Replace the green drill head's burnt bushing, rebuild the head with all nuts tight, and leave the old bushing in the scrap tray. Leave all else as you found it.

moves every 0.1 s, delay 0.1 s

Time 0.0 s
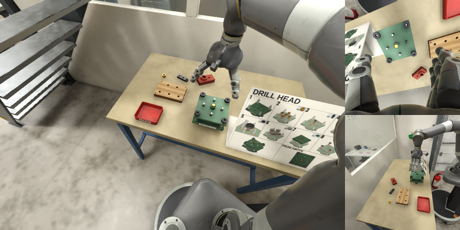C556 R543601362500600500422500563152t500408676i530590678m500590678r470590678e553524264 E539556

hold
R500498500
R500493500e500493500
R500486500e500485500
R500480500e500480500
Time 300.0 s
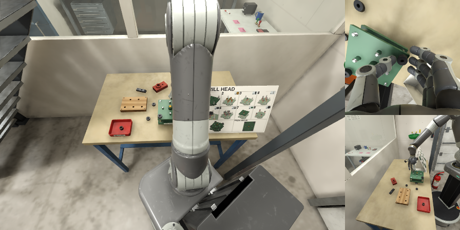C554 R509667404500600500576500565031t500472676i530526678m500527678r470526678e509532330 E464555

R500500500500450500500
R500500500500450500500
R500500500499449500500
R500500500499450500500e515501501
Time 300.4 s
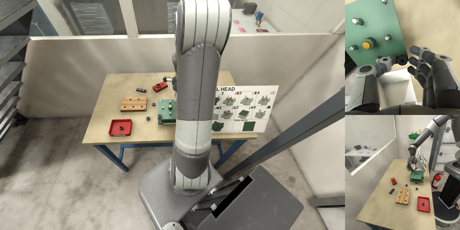C554 R509667404500600500499500600031t500472676i530526678m500527678r470526678e514532330 E464555

R500500500500450500500
R501500499500450500500
R500500499500449500500
R500500500500449500500
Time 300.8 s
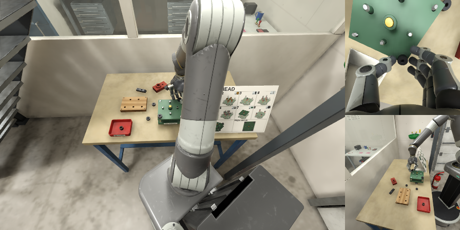C554 R509667404500600500436500577031t500472676i530526678m500527678r470526678e519533330 E464555

R500500500500449500500
R500500500499450500500
R500500500499450500500
R500500501500450500500
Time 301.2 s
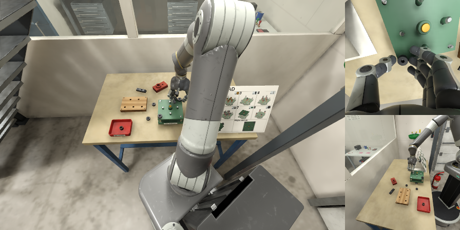C554 R509667404500600500400500510031t500472676i530526678m500527678r470526678e524533331 E464555

R500500500500449500500
R500500500500449500500t500503499i500499500m500498500r500499500
R500500500500450501500t500506499i500496500m500495500r500496500e517504501
R500500500500451500500t500506500m500495500
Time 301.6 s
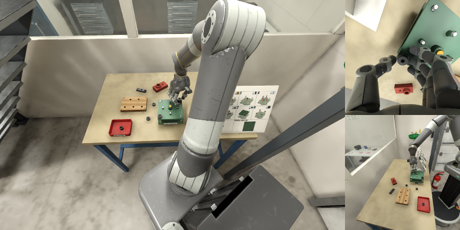C554 R509667404500600500423500437028t500474676i530525678m500525678r470525678e530535331 E464555

R500500500500465500500i500496500m500495500r500496500
Rt500501500i500501500m500499499r500501500
R499500500500514500500t500504498i500499500m500497499r500499500
R500500500500539500500t500509496i500497499m500495498r500497499
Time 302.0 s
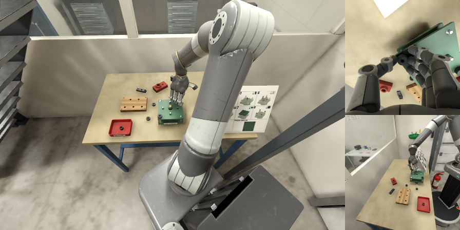C554 R509667404500600500438500422025t500476676i530523678m500524678r470523678e532535331 E464555

R500500500500551500500t500512496i500495499m500493498r500495499
R500500499500554500500t500511496
R499500499500554500500i500497499m500492498r500497499
R499500500500553500500t500510496i500498499m500491497r500497499
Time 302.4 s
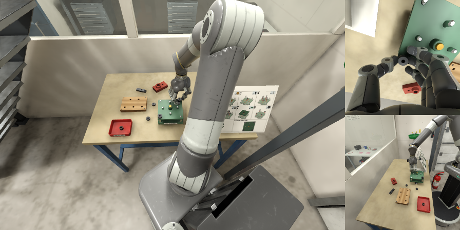C554 R509667404500600500400500491023t500478675i530518677m500524678r470518677e526534331 E464555

R499499500500552500500m500491498
R498499500500552500500
R499500500500551500500
R499500501500551500500e491499500
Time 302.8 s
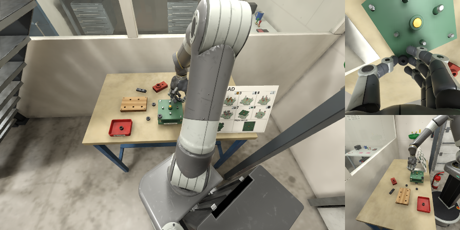C554 R509667404500600500424500565023t500478675i530517676m500524678r470516676e520533331 E464555

R499499501500552499500
R499499501500552499500
R499500501500551500500
R500499501500552500500
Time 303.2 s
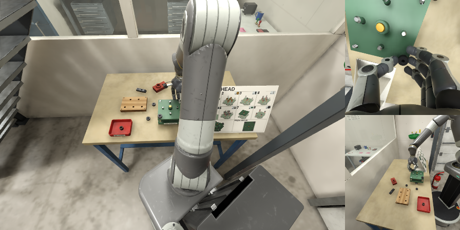C554 R509667404500600500493500600023t500478675i530517676m500524678r470516676e515532331 E464555

R500499502500552500500
R500500502500552500500
R501500501500552500500
R501500501500553500500
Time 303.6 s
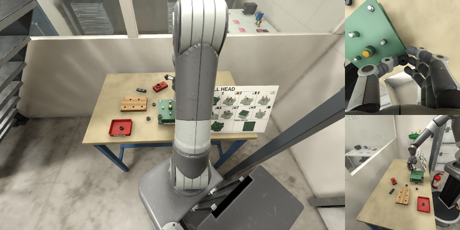C554 R509667404500600500574500567023t500478675i530517676m500524678r470516676e510532331 E464555

R501500501500554499500e490500500
R501500501500554499500
R501500501500554500500
R502499500500554500500
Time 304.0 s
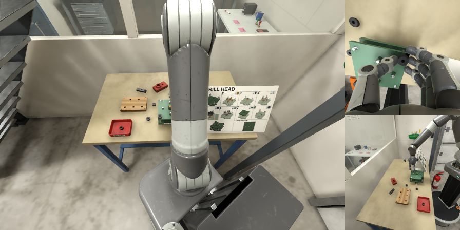C554 R509667404500600500600500501023t500478675i530517676m500524678r470516676e505533331 E464555

R502499500500554500500
R502500500500555500500
R502500499500555500500t500510497m500490497
R501500499500555500500
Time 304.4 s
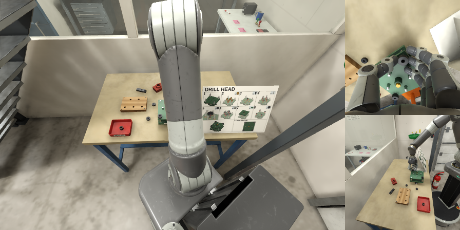C554 R509667405500600500559500419023t500477675i530517676m500523678r470516676e498534330 E464555

R501500499500554500500e487502500
R501500499500554500500
R501500499500549500500t500508497m500494498
R500500499500529500500t500502499m500498499
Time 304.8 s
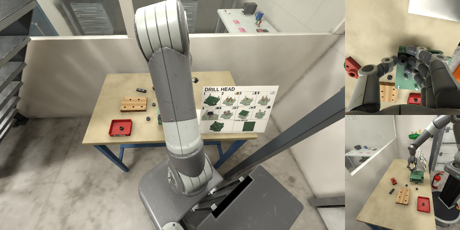C554 R509667405500600500494500400023t500477676i530517676m500523678r470516676e492535331 E464555

R500500499500510500500t500499500i500501500m500501500r500501500
Rt500498500i500503500m500502500r500503500
Rt500497500i500504500m500503500r500504500
R500500499t500497500m500503500r500504500
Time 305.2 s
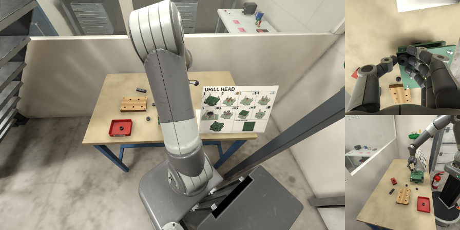C554 R509667404500600500485500401028t500474676i530520676m500526678r470519676e491535331 E464555

Rm500503500
R500500500500495500500
R500500500500476500500m500502500
R500500500500457500500
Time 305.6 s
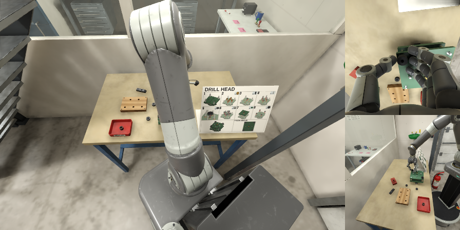C554 R509667404500600500501500400032t500473676i530521676m500528678r470520676e492535331 E464555

R500500500500450500500
R500500500500450500500
R500500500500450500500e518497499
R500500500500449500500
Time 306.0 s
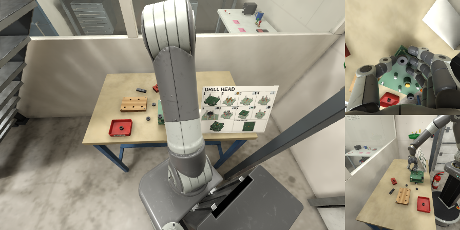C554 R509667404500600500571500429032t500473676i530521676m500528678r470521676e499533331 E464555

R501500500500449500500
R500500500500450501500m500499500r500501500
R499500500500450501500
R500500500500450500500
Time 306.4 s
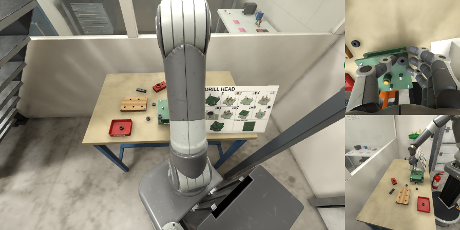C554 R509667404500600500600500499032t500473676i530521676m500528678r470521676e505533330 E464555

R500500500500449500500i500502501m500499500r500502501
R500500500500449500500
R500500500500450500500
R500500500500450500500
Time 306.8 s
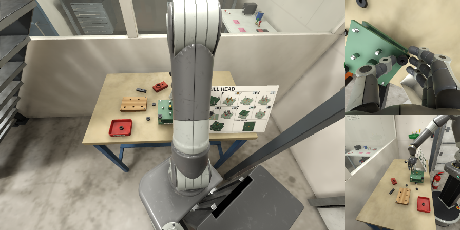C554 R509667404500600500571500570031t500473676i530523677m500527678r470523677e509532330 E464555

R500500500500449500500
R500500500500449500500t500499500
R501500500500450500500
R501500500499450500500e515501501
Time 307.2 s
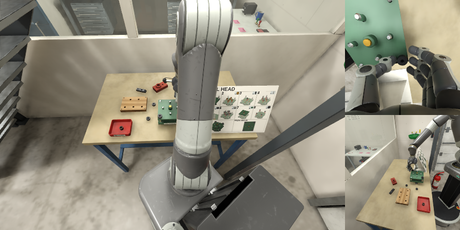C554 R509667404500600500491500600032t500472676i530523677m500527678r470523677e514532330 E464555

R500500500499449500500i500501500r500501500
R500500500500449500500i500502501m500499500r500502501
R500500499500450500500
R500500499500450500500i500502501r500502501
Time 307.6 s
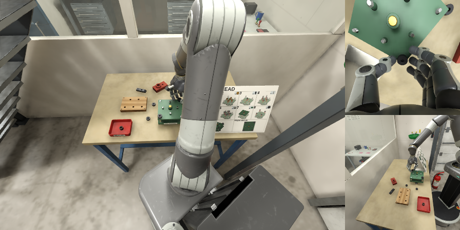C554 R509667404500600500430500571032t500472676i530524678m500527678r470524678e520533331 E464555

R500500500500450500500
R500500500500450500500
R500500500499449500500i500501500r500501500
R500500500499449500500
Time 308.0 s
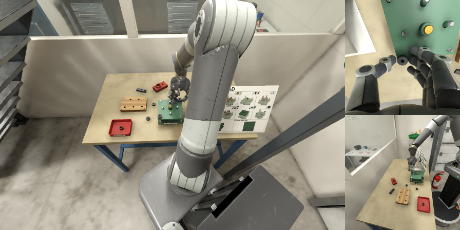C554 R509667404500600500400500491031t500472676i530525678m500526678r470525678e525534331 E464555

R500500501500450500500
R500500500500450500500t500505500i500495500m500495500r500495500e517503501
R500500499500449500500
R501500500500454501500t500505500m500495500r500495500
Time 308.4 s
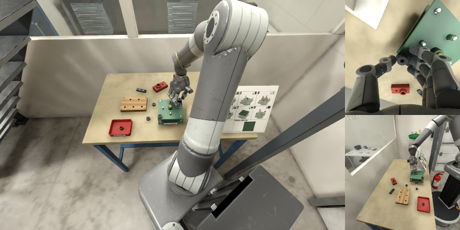C554 R509667404500600500435500424025t500475676i530522678m500523678r470522678e531535332 E464555

R500500501500474501500t500501500i500501500m500500499r500500499
R499500500500498500500t500505498i500499499m500497499r500499499
R499500500500525500500t500509497i500497499m500495498r500497499
R500500500500545500500t500510496i500495498m500494498r500496499
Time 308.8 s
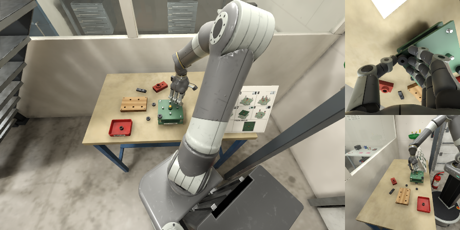C554 R509667404500600500426500433024t500476676i530520677m500524678r470520677e532535332 E464555

R500500499500553500500t500511496i500495499m500493498r500495499
R499500499500554500500m500492498
R499500499500553500500
R499499500500552500500m500491498
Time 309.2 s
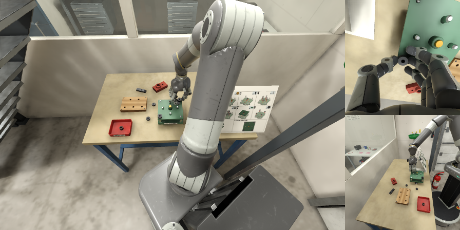C554 R509668404500600500400500508023t500477675i530516676m500524678r470516676e526534331 E464555

R499499500500552500500i500499500r500499500
R499500500500552499500
R499500500500552499500
R499500501500552500500t500510497
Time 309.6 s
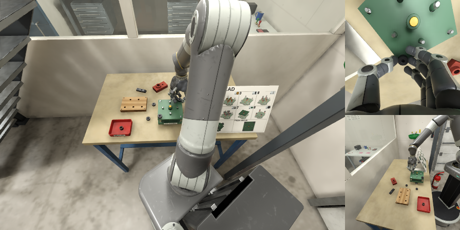C554 R509667404500600500429500571023t500477675i530516676m500523678r470515676e519533331 E464555

R499500501500552500500
R500500501500552500500e491500500
R500500501500551500500
R500500501500552500500
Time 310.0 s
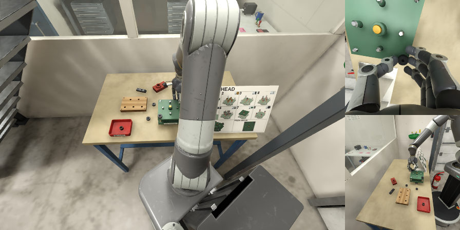C554 R509667404500600500511500599023t500477675i530515676m500524678r470515676e515533331 E464555

R500500501500552500500
R500500501500552500500
R500500501500552499500
R501500501500553499500
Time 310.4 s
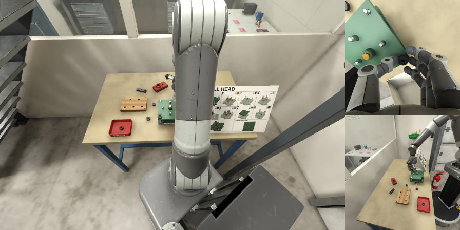C554 R509667404500600500572500569024t500477675i530515676m500525679r470515676e509532331 E464555

R501500501500554500500m500489497
R501500502500555500500t500510497i500499500m500489497r500499500
R501500502500555500500e490501500
R501500501500554499500t500509497
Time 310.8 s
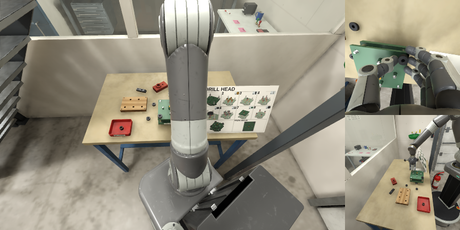C554 R509667404499600500600501492023t500478675i530515676m500524679r470515676e504533331 E464555

R502500501500554499500m500490497
R502500500500555499500t500507497i500501500m500491497r500501500
R501500499500555500500t500505499i500503501m500492498r500502501
R499501496500555500500t500506498m500492498
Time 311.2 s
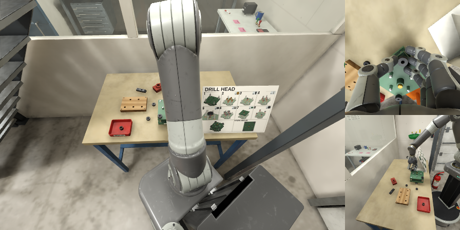C554 R511667405501600501553500415024t500478676i530516677m500526679r470515677e497534330 E464555

R495501495499555501500t500501500i500504501m500493498r500505501e486502500
R490501495499553501500i500503501m500492498r500504501e486503500
R497500500500498500500 B500500500
R494499501500475500500m500494498
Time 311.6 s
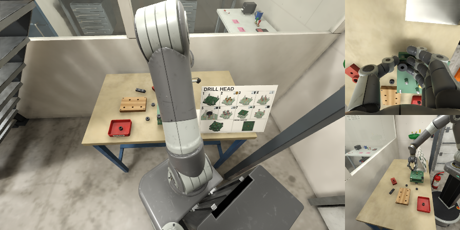C554 R513667405502600501517500401018t500479675i530519678m500521679r470520678e494534331 E464555

R496499501r500500501
Rm500499499
hold
R500500500t500498501i500502501m500502500r500501500
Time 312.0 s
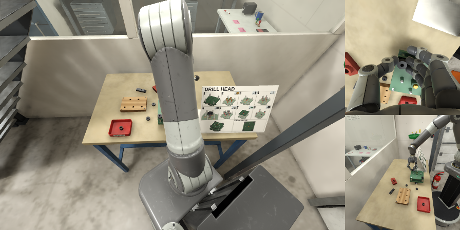C554 R512667405502600501526500404017t500478676i530519678m500518678r470520679e495534331 E464555

R501499500t500492500i500507500m500508500r500506499
R501496500t500491500m500509500
R500492500t500494500m500506501r500505500
R499490500t500498500
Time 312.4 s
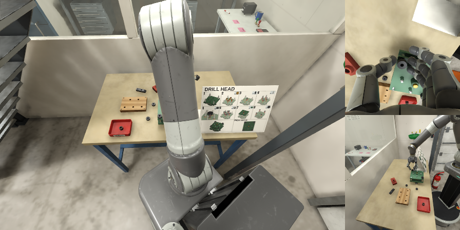C554 R512665405502600501526500404032t500471676i530526678m500526678r470526678e496534330 E464555

R499491500
R500493500t500501500
R500495500
hold
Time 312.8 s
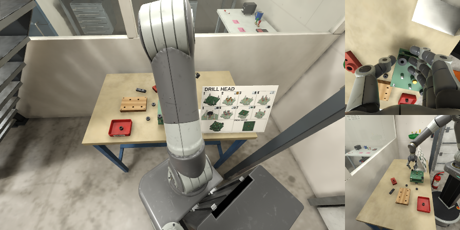C554 R512662405502600501526500404032t500472676i530526678m500527679r470526678e496533328 E464555

hold
R496501499
R493503498499500501500
R492507497
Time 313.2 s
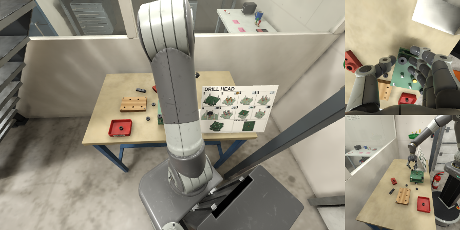C554 R510663405501600500526500404031t500472676i530526678m500526679r470526678e496533328 E464555

R494511498500500501500
R496512499500500501500
R499510500
R500506500
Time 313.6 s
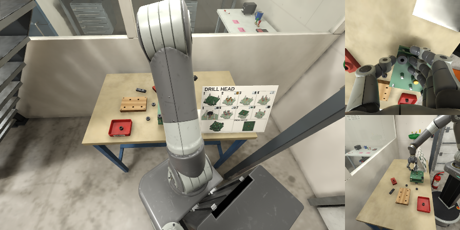C554 R509667404500600500527500404031t500472676i530526678m500526679r470526678e495534330 E464555

hold
hold
R500501500500479500500
R500501500500457500500
R501501500500449500500
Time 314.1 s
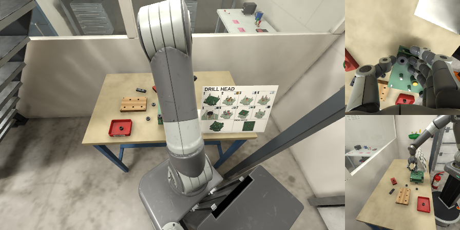C554 R509667404500600500547500412031t500472676i530526678m500526678r470526678e497534331 E464555

R501501501501448501500m500501500
R501501501501449501500m500501500
R500501498500449500500
R498501493499448500500
